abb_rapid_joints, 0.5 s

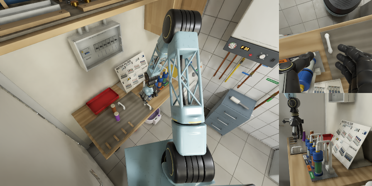R joints 9 48 8 114 -18 19 -95, 645 -21 142, 0 0 -100, -32 95 0, 67, tips 0 -46 176, 30 43 178, 0 44 178, -30 43 178. Torso joints 780. Camera 14 189 1045, 61 -12 -78, -19 -98 0
MoveAbsJ [8.7,48.3,8.1,113.7,-18.3,19.4,-94.6], vmax, fine, tool0;
g_MoveTo 66.6;
Set_thumb [0.0,-46.2,175.6];
Set_index [30.3,43.2,178.2];
Set_middle [0.0,43.7,178.3];
Set_ring [-30.3,42.9,178.1];
Set_torso [779.9];

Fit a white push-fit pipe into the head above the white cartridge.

MoveAbsJ [8.2,51.4,8.7,114.8,-26.1,15.7,-102.6], vmax, fine, tool0;
g_MoveTo 66.2;
Set_index [30.3,43.5,178.2];
Set_middle [0.0,44.1,178.0];
Set_ring [-30.3,43.2,178.1];
